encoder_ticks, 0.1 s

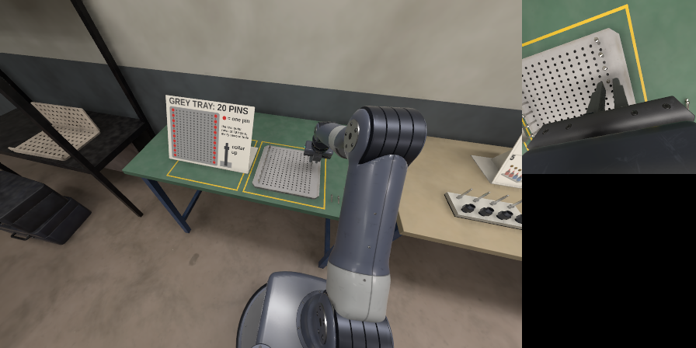R joints -9 47 73 -4 41 11, 649 81 64, 33 0 -94, 1 -100 0, 16. Torso joints 493. Base. Camera 16 173 665, 62 16 -77, 25 -97 0
1948,2580,2882,2001,2514,2169,16,493,0,0,2048

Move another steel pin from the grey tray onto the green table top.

1945,2575,2904,1991,2470,2179,16,493,0,0,2048
